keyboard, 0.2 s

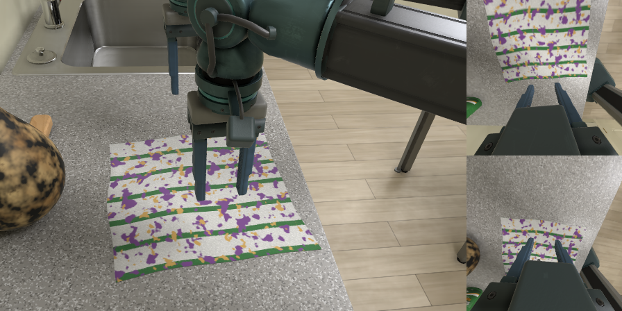R -49 382 626, 0 100 0, 97 0 24, 44. L 9 382 381, 0 100 0, 97 0 24, 43. Camera 515, 4 65 76, 100 -6 0

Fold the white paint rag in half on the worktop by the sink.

R> f20 L> f20
